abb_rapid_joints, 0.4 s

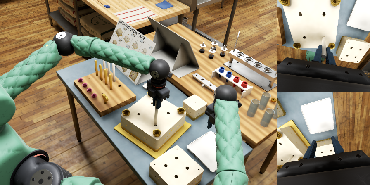R joints 111 76 -102 102 -84 97 -134, 701 -587 232, 1 0 -100, -35 -94 -1, 49. L joints 103 -1 -90 86 103 -91 66, 674 -303 254, 0 0 -100, -35 -94 0, 14. Torso joints 539. Base. Camera -151 -743 1151, 63 41 -66, 56 -83 1
T_ROB_R: MoveAbsJ [111.4,76.2,-102.1,101.6,-83.8,96.6,-134.3], vmax, fine, tool0;
T_ROB_R: g_MoveTo 49.5;
T_ROB_L: MoveAbsJ [103.3,-0.5,-89.8,85.8,102.8,-90.7,66.1], vmax, fine, tool0;
T_ROB_L: g_MoveTo 13.8;
Set_torso [538.8];
Set_base [0.0,0.0,0.0];

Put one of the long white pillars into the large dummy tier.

T_ROB_L: MoveAbsJ [101.5,-0.7,-92.4,86.8,100.8,-88.2,66.7], vmax, fine, tool0;
T_ROB_L: g_MoveTo 0.0;
